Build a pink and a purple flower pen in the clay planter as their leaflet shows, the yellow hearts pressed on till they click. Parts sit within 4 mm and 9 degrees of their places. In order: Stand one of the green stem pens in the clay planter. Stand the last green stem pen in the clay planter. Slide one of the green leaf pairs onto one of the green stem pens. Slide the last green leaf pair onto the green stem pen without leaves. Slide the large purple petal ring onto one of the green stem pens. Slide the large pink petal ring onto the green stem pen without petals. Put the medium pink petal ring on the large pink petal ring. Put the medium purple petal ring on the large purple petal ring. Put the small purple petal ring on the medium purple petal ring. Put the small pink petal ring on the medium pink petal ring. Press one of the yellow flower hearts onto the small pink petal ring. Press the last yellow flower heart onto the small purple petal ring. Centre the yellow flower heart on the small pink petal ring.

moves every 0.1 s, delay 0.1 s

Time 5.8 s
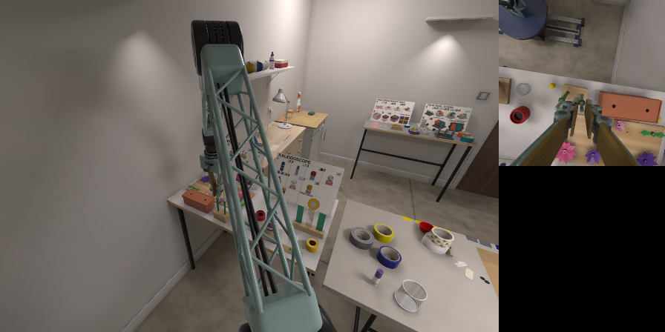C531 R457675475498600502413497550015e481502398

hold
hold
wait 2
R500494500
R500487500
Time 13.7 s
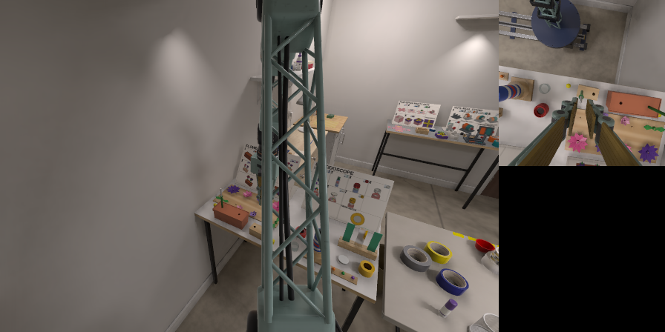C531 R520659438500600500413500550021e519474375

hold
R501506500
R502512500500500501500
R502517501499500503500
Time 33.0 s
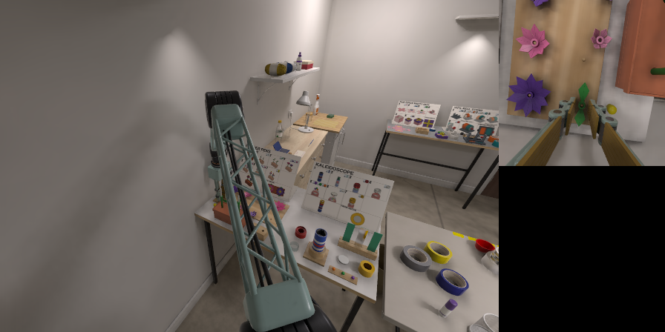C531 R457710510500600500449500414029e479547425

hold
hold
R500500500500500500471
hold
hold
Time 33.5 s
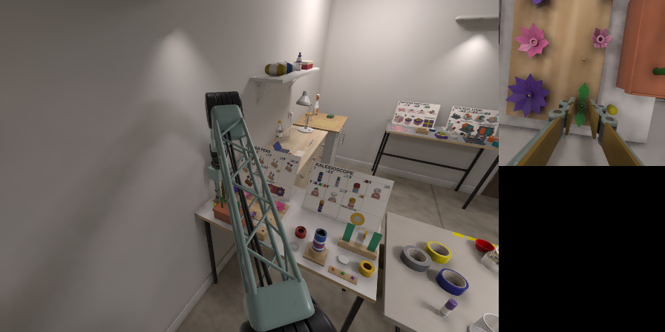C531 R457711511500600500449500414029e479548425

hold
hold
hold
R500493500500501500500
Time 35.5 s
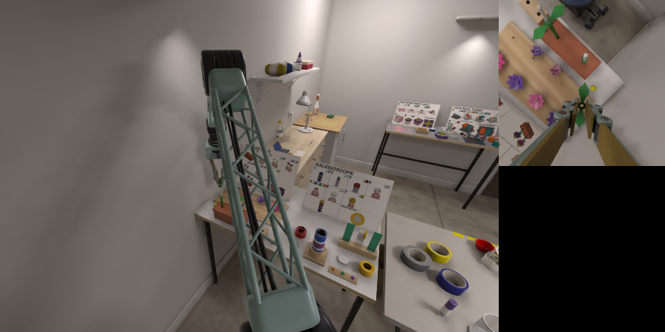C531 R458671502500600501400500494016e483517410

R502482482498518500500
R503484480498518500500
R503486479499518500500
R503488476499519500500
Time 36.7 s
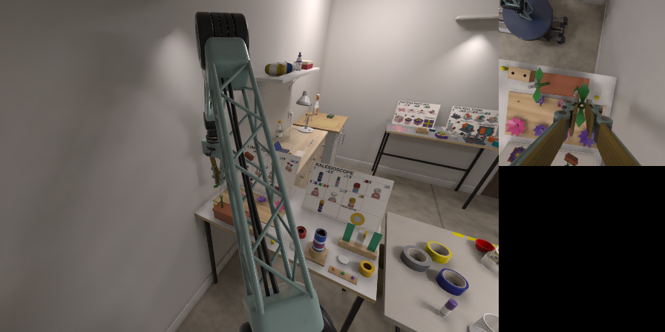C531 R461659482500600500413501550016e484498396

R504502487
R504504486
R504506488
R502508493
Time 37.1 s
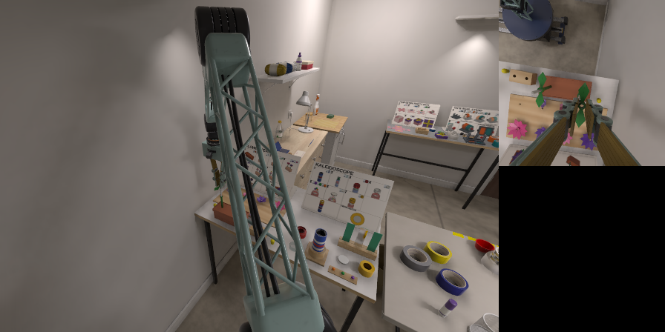C531 R462660478500600501413500550016e485496394

R501509497
R500515499
R500520500
R500524500
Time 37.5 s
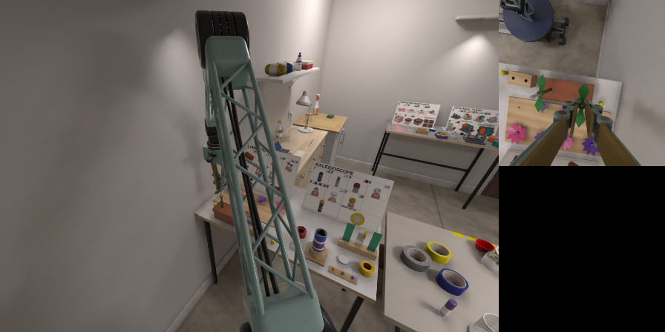C531 R463666476500600499413501550016e485497396

R500524500
R500519499
R500512500
hold
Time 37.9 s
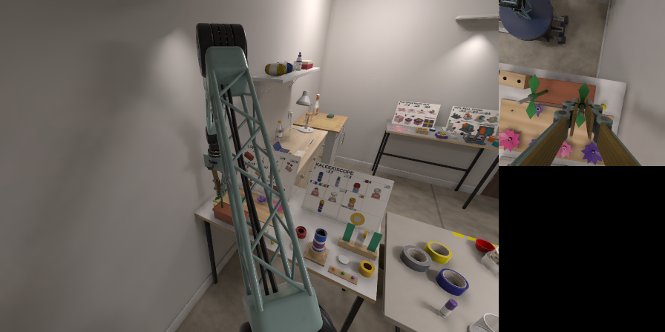C531 R463675476501600499413501550016e483503400

R500502500
hold
hold
R500500500500500500515
R500500500500500500511
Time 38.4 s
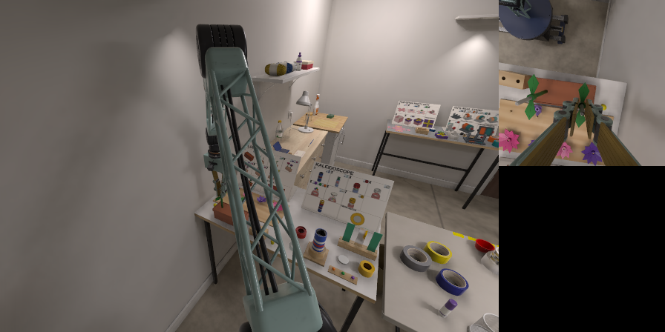C531 R463676476500600500413500550016e483503400

hold
hold
R500499500
R500494500
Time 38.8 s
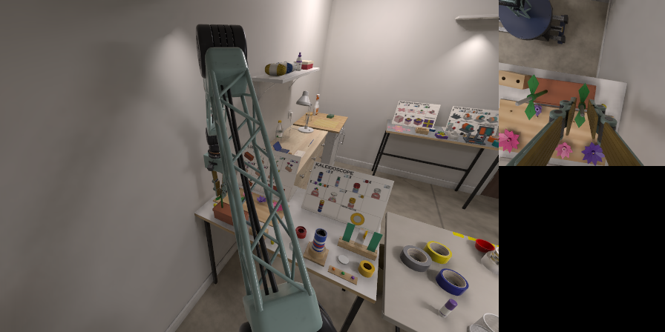C531 R463676476500600500413500550027e483503400

R500488502
R502486509500497501500
R505488519500494501540
R508494534500492500540
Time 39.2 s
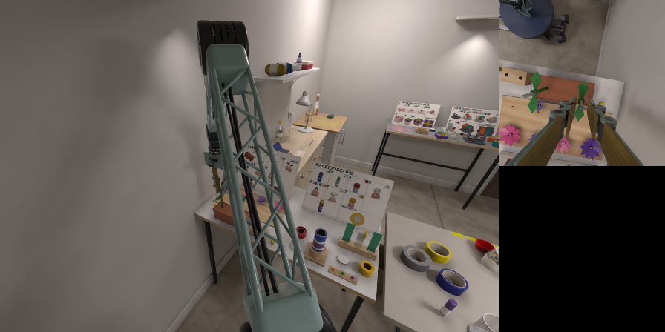C531 R463671479500600500412500547027e484502399

R509499545500490500540
R510504550501489500540
R511506550501488501540
R510507550502488501540
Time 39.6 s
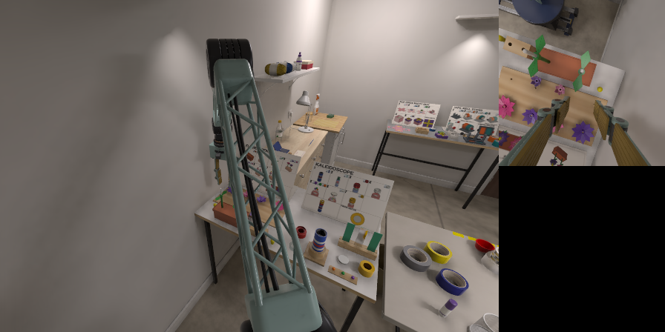C531 R467670498500600499405500533065e487511407

R511511551502489500538
R510515549503489500500
R510521547503488501500
R509529542503488501500
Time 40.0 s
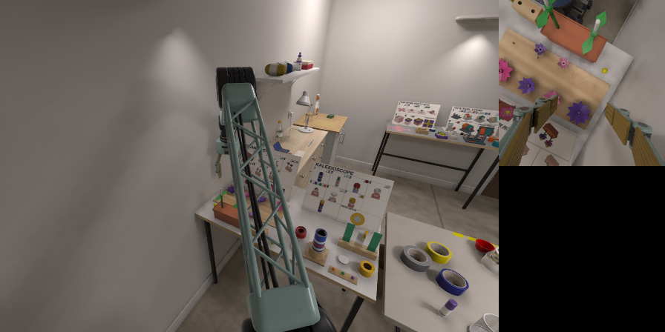C531 R472675520499600499401499515110e491528419

R506536537503488501500
R504542527504489500500
R503543518504490500500
R501533508503493501500
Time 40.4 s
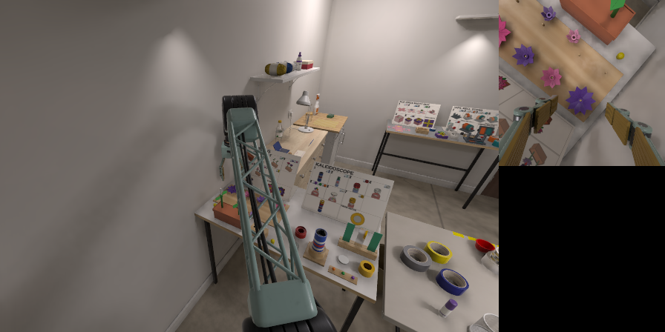C531 R474691533498600499400498497110e492551429

R500522504503496501500
R500510501503498500500
hold
hold
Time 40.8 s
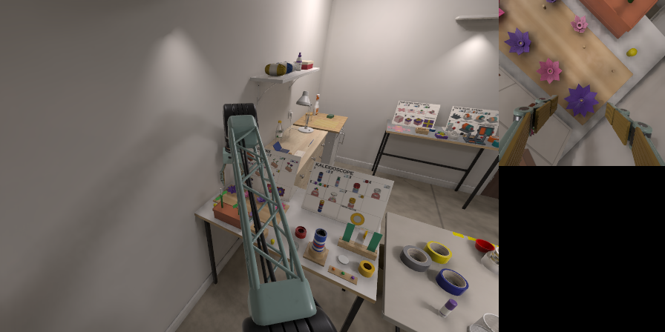C531 R474699535498600501400498491110e493559432

hold
R500506500
R500513500
R500522501
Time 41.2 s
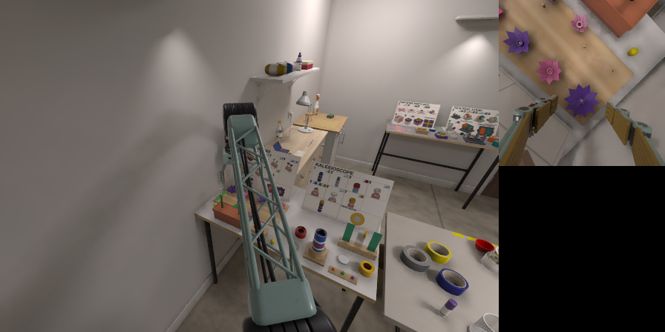C531 R474700535498600501400498491110e492558432

R500526501
R500522501
R500515500
R500506500
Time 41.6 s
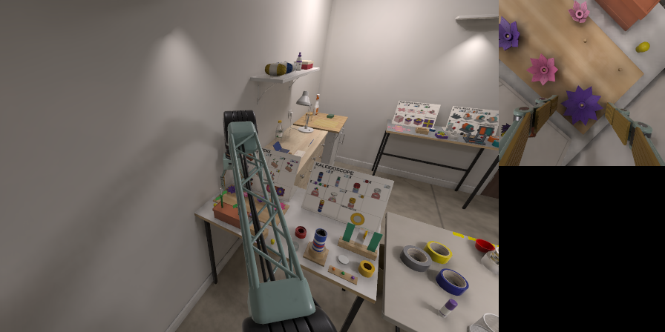C531 R474710535498600501400498491110e492565434

hold
hold
R500499500500500500475
hold
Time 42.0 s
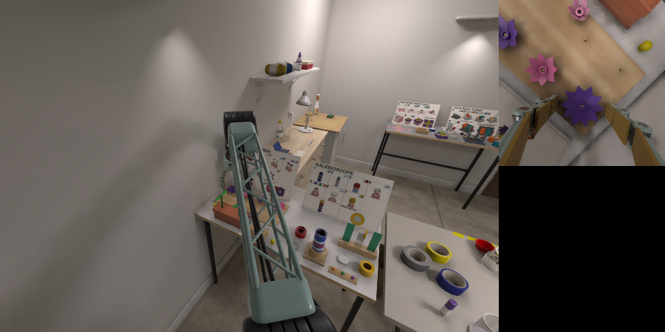C531 R474711535498600501400498491110e492566434

hold
hold
hold
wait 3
R500493500
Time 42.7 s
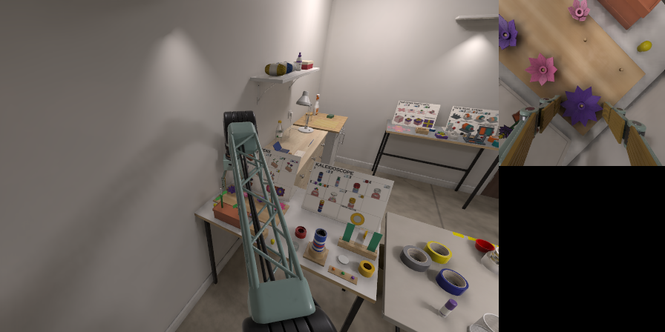C531 R474711535498600501400498491097e492566434

R500484499
R501469494
R503460488
R505455478
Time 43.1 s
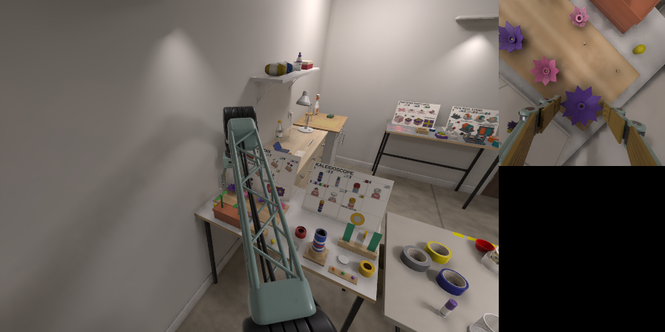C531 R475704534498600502400498491097e492559432

R506458470498499499500
R507462464
R508466460
R509469456
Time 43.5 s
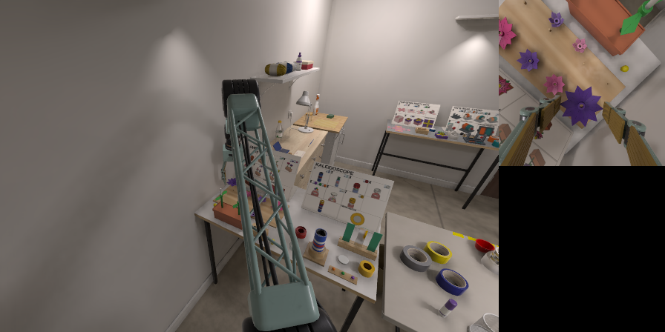C531 R477686522498600504400499490097e494535423

R508472455
R508474454496499499500
R509476453
R509477452
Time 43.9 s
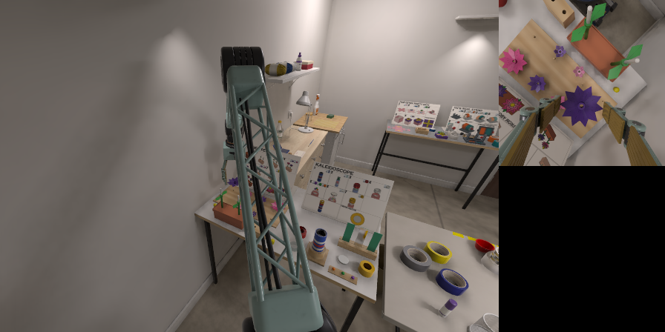C531 R481673503498600504401499490097e496513410

R509478452496500499500
R508479454
R508481458
R506485469
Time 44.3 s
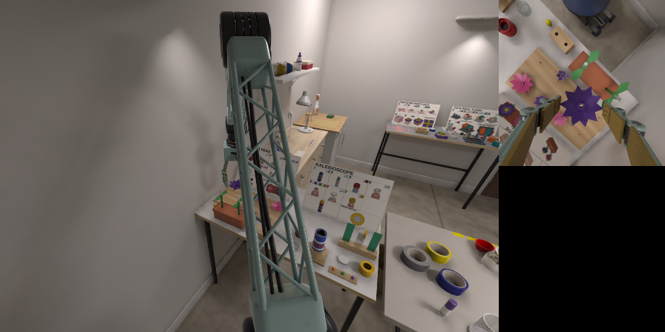C531 R484663482499600503401499490097e498496397

R504491481497499499500
R501497491
R500500497
hold
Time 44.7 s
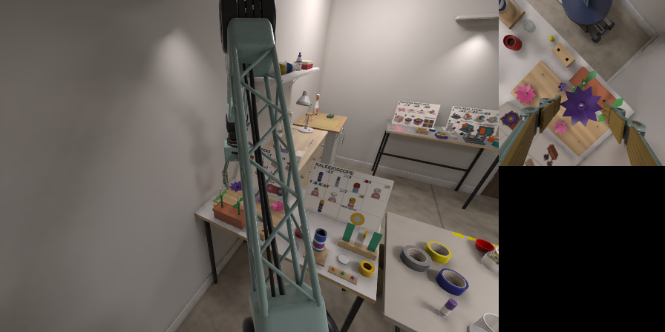C531 R486658472500600501401500489097e499489391

hold
R501500493
R502501484500500501500
R502502478501500502500
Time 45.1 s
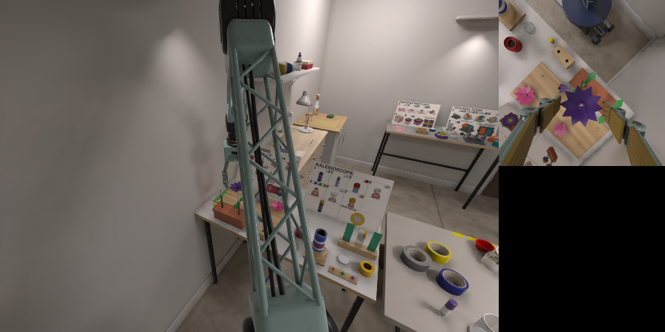C531 R486659471500600500401500489097e499489390

R502503477
R502505482
R501507490
R500510497
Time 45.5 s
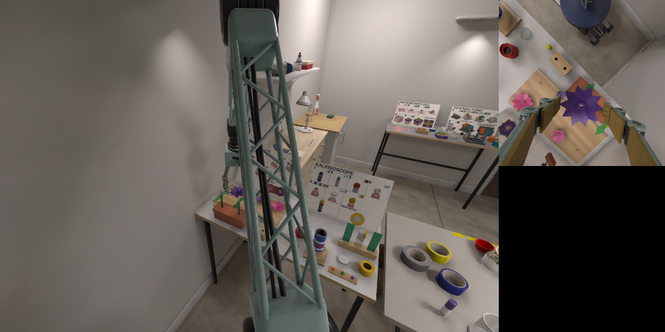C531 R487660462498600502401498489097e500485387

R500512499
R500519501
R500524501
R500520500
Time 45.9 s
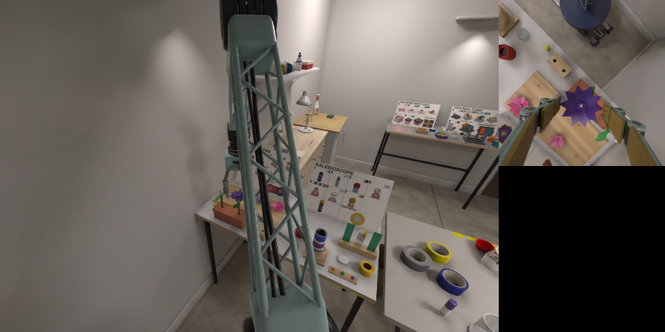C531 R487666461498600500401498489097e500488390

R500513499
R500505499
hold
hold
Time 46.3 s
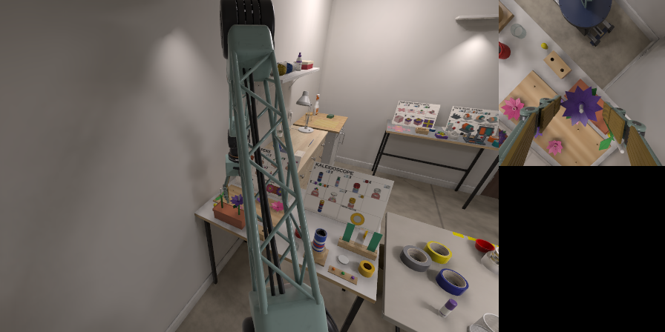C531 R487673461498600500401498489097e499492393

hold
R500500500500500500514
R500501500500500500511
hold
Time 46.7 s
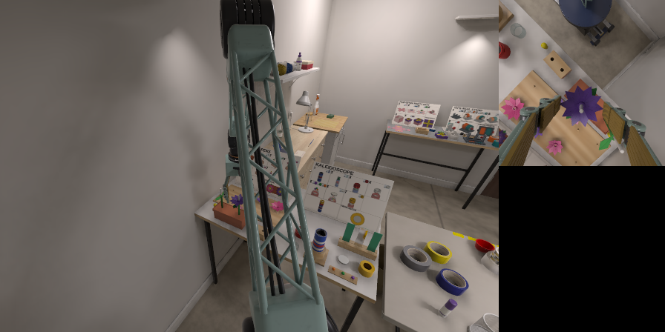C531 R487673461498600501401498489098e499492393

R500500500
hold
hold
R500496500
R500489500
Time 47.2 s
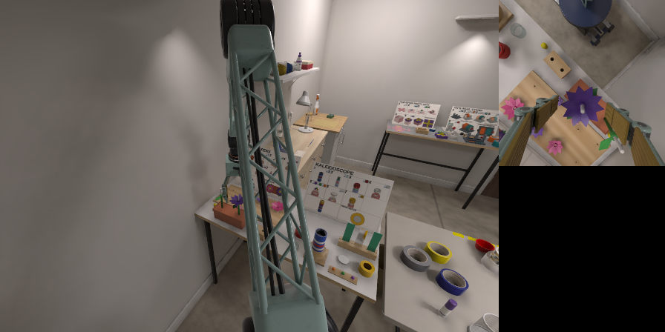C531 R487673461498600501401498489108e499492393

R504480502
R512474506
R524476512500501500504
R537483520
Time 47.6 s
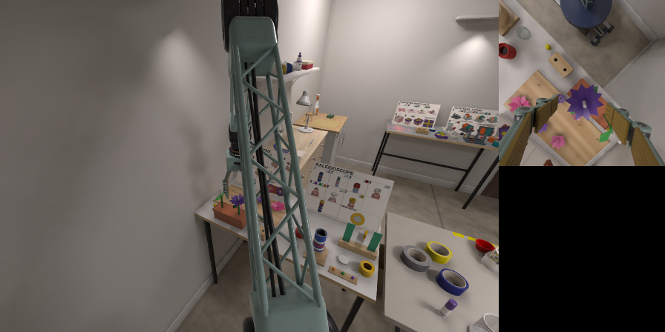C531 R490665462498600501401498489108e501487389

R545492525
R548498525
R547502525499500499500
R548506525
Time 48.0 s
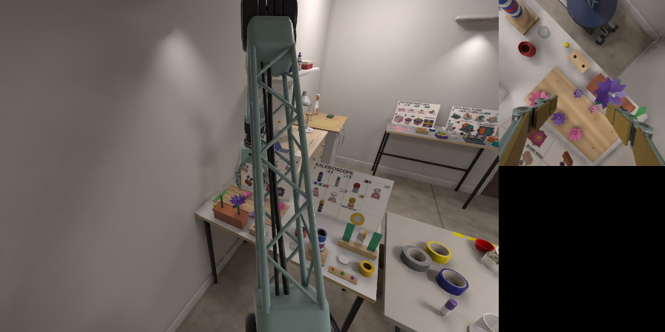C531 R508660472497600501401497490112e513489391

R547511525
R546515524501501498500
R543523523501501498503
R538532520
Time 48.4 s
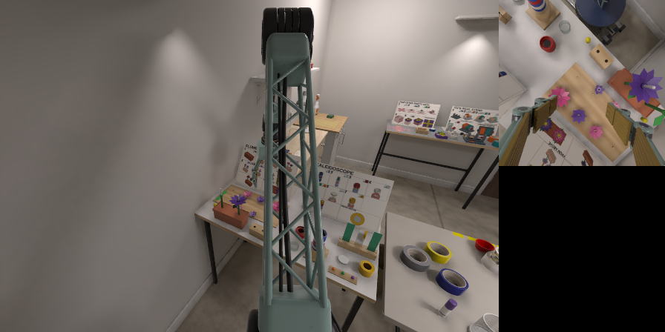C531 R528664483498600499401498490112e525497399

R532539517502501498497
R526545514
R518548510
R511550506502500498500
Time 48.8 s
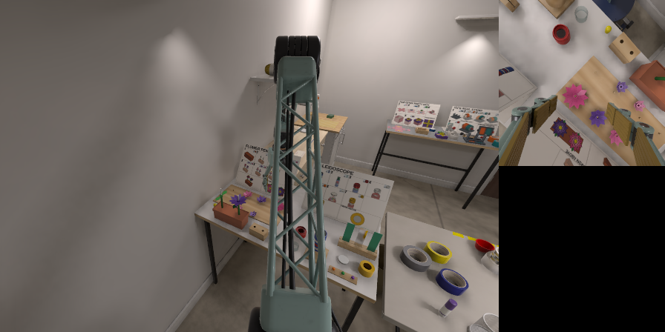C531 R543680490498600498400498491109e534511410

R505542503
R502530502
R500516500
hold
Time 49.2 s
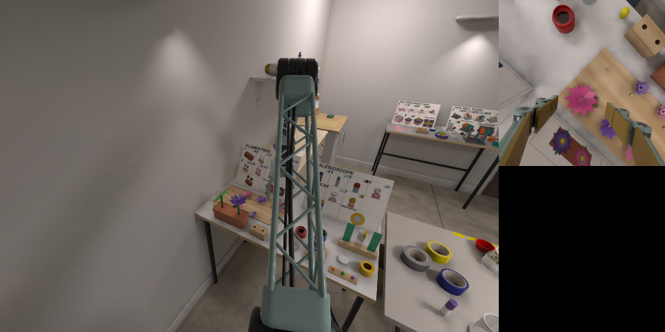C531 R546698492499600499400499491109e536523417

hold
hold
R500501500
hold
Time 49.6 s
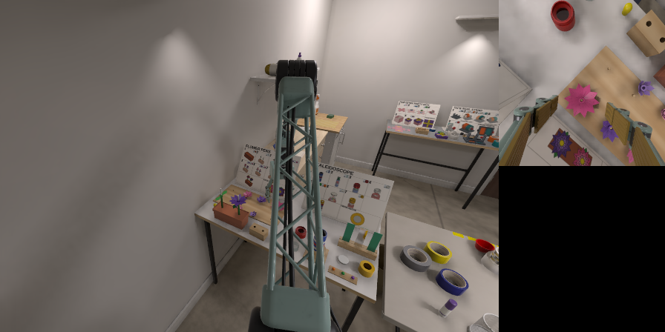C531 R546699492500600500400500491109e536523417

R500501500
R500505500
R500512500
R500522500
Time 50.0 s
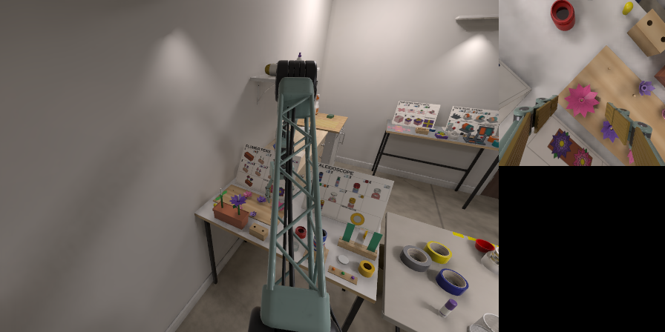C531 R546700492500600500400500491109e536524418

R500527500
R500522500
R500513500
R500506500
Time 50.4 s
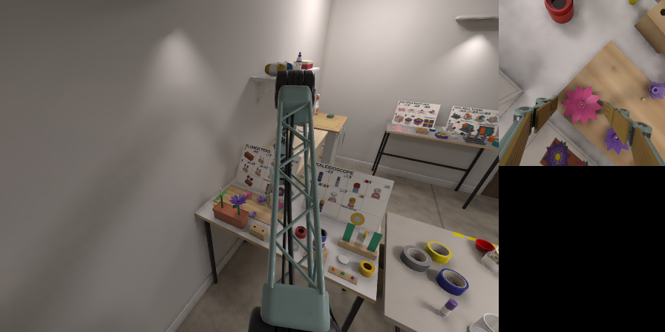C531 R546710492500600500400500491109e537531421

hold
hold
R500499500500500500475
hold
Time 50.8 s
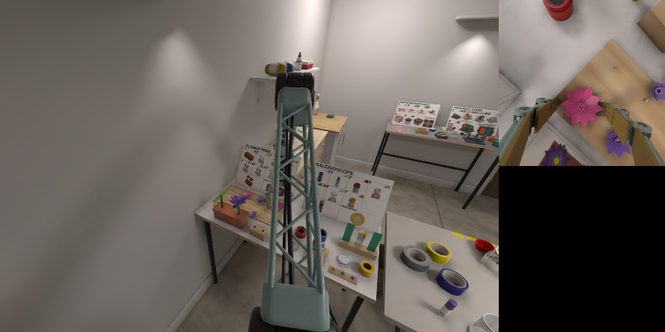C531 R546711492500600500400500491109e537532422

hold
hold
hold
hold
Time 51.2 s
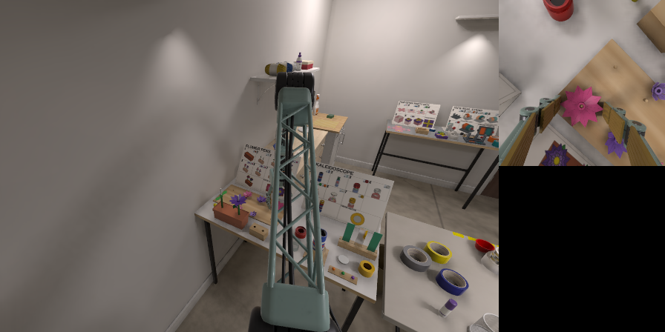C531 R546711492500600500400500491097e537532422

R500493500
R499485500
R491473499
R481466498
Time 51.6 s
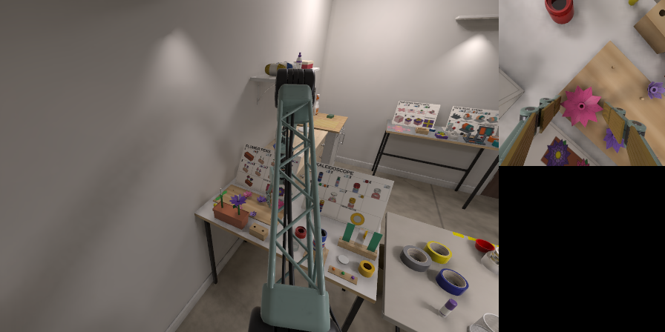C531 R546707492500600501400500491097e537530421

R471463497
R464466497
R459470498
R457472497
